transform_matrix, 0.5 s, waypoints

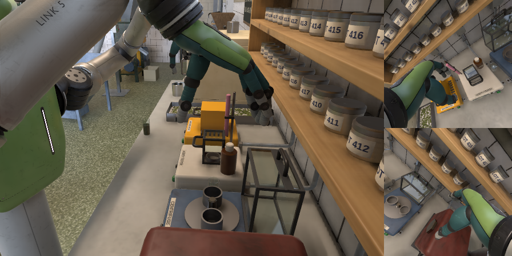R 585 -1 426, 0 0 -100, 88 47 0, 96, tips 15 -12 123, 21 106 124, 4 106 125, -13 107 122, -28 104 102. L 339 438 378, 0 1 -100, -94 -35 0, 59, tips 15 -10 124, 23 -84 125, 6 -84 125, -10 -40 66, -21 -39 60. Camera 685 -358 577, -34 84 -43, 93 38 0
right matrix: -0.466 0.885 -0.001 0.585 0.885 0.466 0.002 -0.001 0.002 0.000 -1.000 0.426; gripper: 0.096; thumb: 0.015 -0.012 0.123; index: 0.021 0.106 0.124; middle: 0.004 0.106 0.125; ring: -0.013 0.107 0.122; little: -0.028 0.104 0.102
left matrix: 0.349 -0.937 0.001 0.339 -0.937 -0.349 0.006 0.438 -0.005 -0.003 -1.000 0.378; gripper: 0.059; thumb: 0.015 -0.010 0.124; index: 0.023 -0.084 0.125; middle: 0.006 -0.084 0.125; ring: -0.010 -0.040 0.066; little: -0.021 -0.039 0.060

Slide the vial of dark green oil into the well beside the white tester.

right matrix: -0.466 0.885 -0.001 0.585 0.885 0.466 0.001 0.000 0.001 0.000 -1.000 0.427
left matrix: 0.034 -0.999 -0.003 0.276 -0.999 -0.034 -0.006 0.476 0.006 0.003 -1.000 0.331; gripper: 0.051; thumb: 0.015 -0.013 0.124; index: 0.023 -0.081 0.125; middle: 0.006 -0.081 0.125
